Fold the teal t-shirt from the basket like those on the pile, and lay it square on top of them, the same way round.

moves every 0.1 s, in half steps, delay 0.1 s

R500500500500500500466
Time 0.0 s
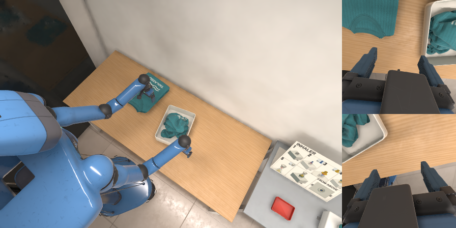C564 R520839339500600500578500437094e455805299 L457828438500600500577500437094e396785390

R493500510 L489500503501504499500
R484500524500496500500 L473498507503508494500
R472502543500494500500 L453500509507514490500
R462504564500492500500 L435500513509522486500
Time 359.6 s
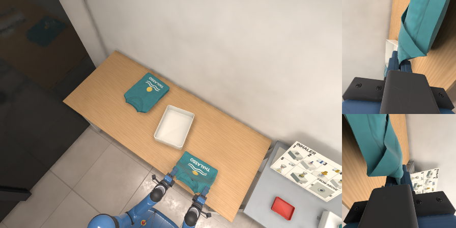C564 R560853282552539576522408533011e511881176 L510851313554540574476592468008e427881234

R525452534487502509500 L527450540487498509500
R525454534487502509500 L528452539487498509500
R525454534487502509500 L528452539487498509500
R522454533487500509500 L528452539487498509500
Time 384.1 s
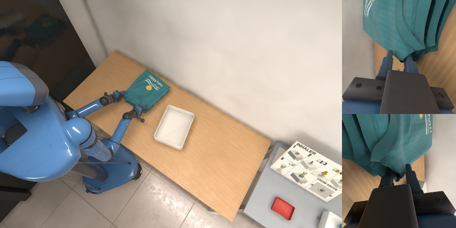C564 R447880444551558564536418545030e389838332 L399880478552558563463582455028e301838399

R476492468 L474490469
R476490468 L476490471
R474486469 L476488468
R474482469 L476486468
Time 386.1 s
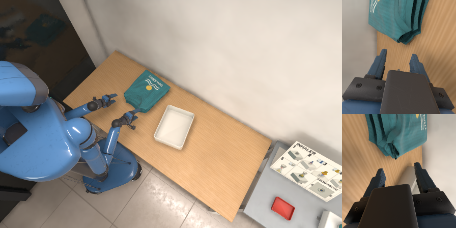C564 R433866424551558564536418545074e384835309 L383866461551558563464582455061e280833391

R489442462 L470440489
R488438461 L469440487
R489440462 L470442486
R492446465 L470446486
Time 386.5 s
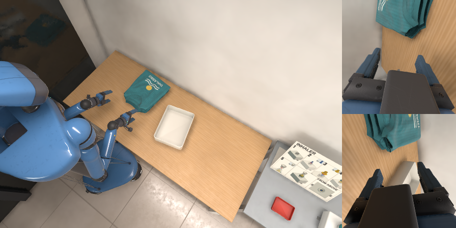C564 R430853415551558564536418545079e383832302 L376853458552557564464582455080e274830388

R493452470 L473452486
R494460474499502498500 L478460489
R496472483 L485472494
R497482490 L493482498
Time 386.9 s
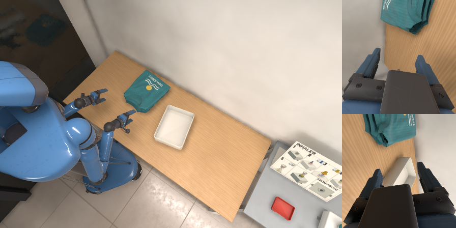C564 R429843409552557563536418545079e382830296 L371843455552557564464582455080e269828386

L497492500
hold
hold
hold
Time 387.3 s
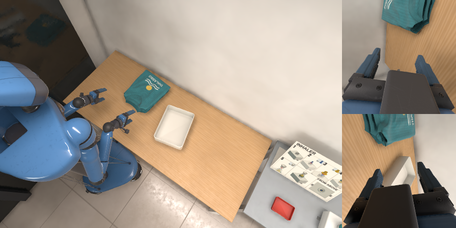C564 R428842408552558563536418545079e383830295 L370842455552557564464582455080e269828386

hold
hold
L500500500
hold
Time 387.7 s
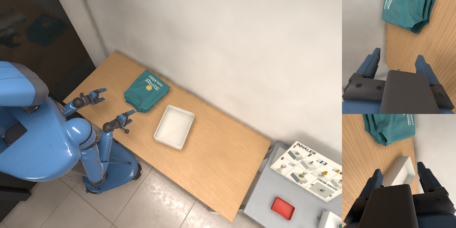C564 R428842408552558563536418545079e383830296 L370842455552557564464582455080e269828386

hold
hold
hold
hold
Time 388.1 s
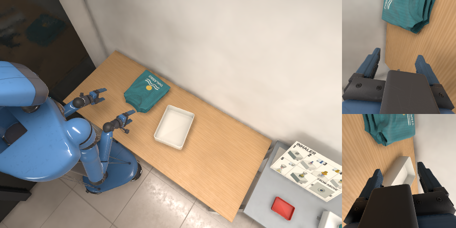C564 R428842408552558563536418545079e383830296 L370842455552557564464582456080e269828386

done
